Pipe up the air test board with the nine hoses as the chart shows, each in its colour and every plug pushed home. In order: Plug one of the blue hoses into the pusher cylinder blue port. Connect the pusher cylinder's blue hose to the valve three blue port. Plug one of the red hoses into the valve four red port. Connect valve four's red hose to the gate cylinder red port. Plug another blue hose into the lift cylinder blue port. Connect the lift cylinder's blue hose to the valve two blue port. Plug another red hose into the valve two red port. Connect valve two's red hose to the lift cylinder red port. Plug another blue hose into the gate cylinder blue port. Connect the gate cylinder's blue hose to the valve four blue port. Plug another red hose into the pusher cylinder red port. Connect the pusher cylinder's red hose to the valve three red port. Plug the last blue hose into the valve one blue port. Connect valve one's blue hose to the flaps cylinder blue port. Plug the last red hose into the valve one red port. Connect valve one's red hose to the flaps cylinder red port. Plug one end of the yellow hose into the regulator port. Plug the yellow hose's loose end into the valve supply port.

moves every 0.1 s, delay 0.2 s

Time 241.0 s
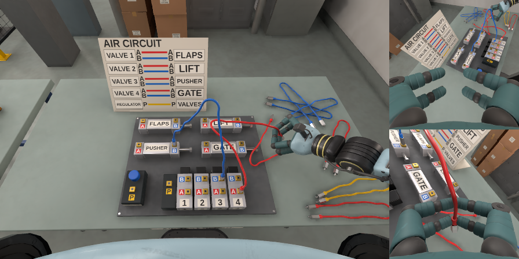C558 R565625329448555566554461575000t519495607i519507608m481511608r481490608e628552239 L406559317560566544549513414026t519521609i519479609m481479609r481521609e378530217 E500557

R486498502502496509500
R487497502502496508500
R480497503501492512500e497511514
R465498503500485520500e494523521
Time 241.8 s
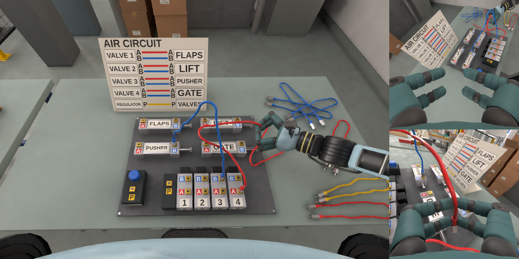C558 R547623332421531553547476585000t519495607i519507608m481511608r481490608e626560249 L406559317560566544549513414026t519521609i519479609m481479609r481521609e378530217 E500557

R451511501488466517500e455515574
R446514500488467513500e445516572
R443517499491476508500e443514561
R443516498496487504500e451511543
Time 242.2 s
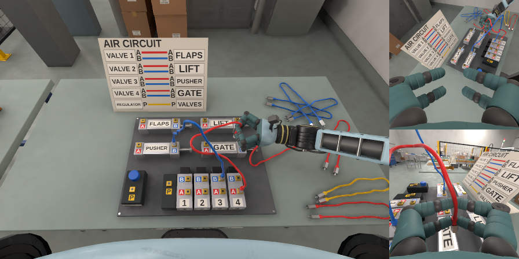C558 R530626332402513517517494598000t519495607i519507608m481511608r481490608e616567270 L406559317560566544549513414026t519521609i519479609m481479609r481521609e378530216 E500557

R449510498499495501500e464507528
R461504497
R478501498
hold
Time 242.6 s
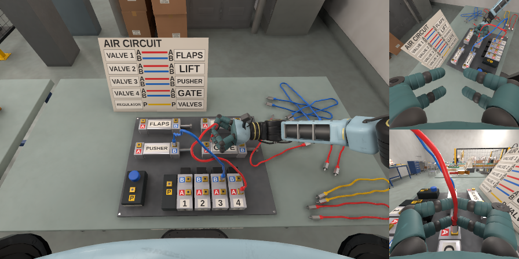C558 R511631331400508500500500600000t519495607i519506608m481511608r481490608e599571288 L406559316560566544549513414026t519521609i519479609m481479609r481521609e379530216 E500557

hold
hold
hold
hold
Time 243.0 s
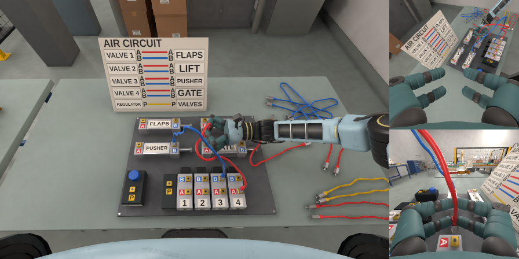C558 R507631331400508500500500600000t519495607i519506608m481511608r481490608e596572290 L406559317560566544549513414026t519521609i519479609m481479609r481521609e379530216 E500557

R502502499500500498500
R503505499499500496500
R503508500499500494500
R503508500500500494500
R502507499500500496500
